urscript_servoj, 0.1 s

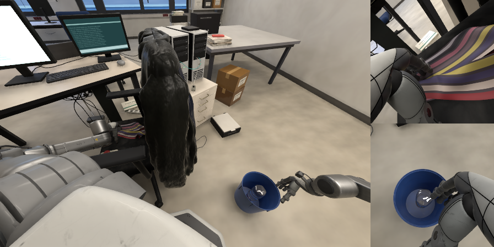R joints 63 62 -100 84 -90 35 -133, 540 -272 477, -44 27 -86, 88 -7 -47, 91, tips 10 -3 134, 25 105 136, 7 105 136, -11 105 132. L joints -29 67 -6 93 20 -37 77, 347 748 481, 2 2 -100, -68 -73 -3, 104, tips 9 11 132, 25 -112 135, 6 -118 134, -12 -112 131. Torso joints 477. Camera 121 43 1177, 59 37 -72, 53 -85 0
servoj([1.1028, 1.0757, -1.7415, 1.4675, -1.5697, 0.6053, -2.3210]) # right
rq_move(31) # right
set_thumb([0.010, -0.003, 0.134]) # right
set_index([0.025, 0.105, 0.136]) # right
set_middle([0.007, 0.105, 0.136]) # right
set_ring([-0.011, 0.105, 0.132]) # right
servoj([-0.5148, 1.1729, -0.1121, 1.6282, 0.3443, -0.6401, 1.3429]) # left
rq_move(0) # left
set_thumb([0.009, 0.011, 0.132]) # left
set_index([0.025, -0.112, 0.135]) # left
set_middle([0.006, -0.118, 0.134]) # left
set_ring([-0.012, -0.112, 0.131]) # left
set_torso([0.477])

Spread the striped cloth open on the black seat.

servoj([1.1036, 1.0755, -1.7417, 1.4679, -1.5702, 0.6063, -2.3199]) # right
rq_move(30) # right
set_thumb([0.010, -0.002, 0.134]) # right
set_ring([-0.011, 0.105, 0.131]) # right
servoj([-0.5106, 1.1706, -0.1191, 1.6208, 0.3499, -0.6360, 1.3400]) # left
rq_move(1) # left
set_thumb([0.008, 0.016, 0.130]) # left
set_index([0.025, -0.116, 0.133]) # left
set_middle([0.006, -0.120, 0.134]) # left
set_ring([-0.012, -0.115, 0.130]) # left
